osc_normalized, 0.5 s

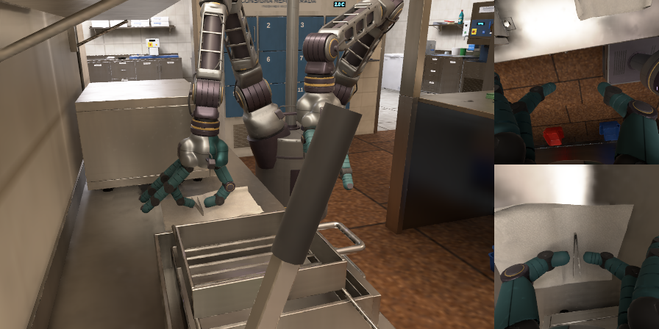R 527 -530 13, -1 -12 -99, 3 -99 12, 28, tips 0 -30 208, 37 163 208, 0 27 210, -37 164 207. L 644 -197 132, 0 0 -100, -99 16 0, 100, tips 0 65 232, 37 -165 206, 0 -63 235, -37 -164 207. Camera 1651 -696 525, -91 26 -32, 28 96 -1

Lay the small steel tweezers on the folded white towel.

[0.003, 0.021, 0.214, 0.000, 0.000, 0.000, 0.54, 0.000, -0.067, 0.015, 0.000, 0.006, -0.007, 0.000, 0.073, 0.026, 0.000, 0.000, 0.000, 0.000, 0.000, 0.000, 0.000, 0.000, 0.000, 0.00, 0.000, 0.000, 0.000, 0.000, 0.000, 0.000, 0.000, 0.000, 0.000, 0.000, 0.000, 0.000]
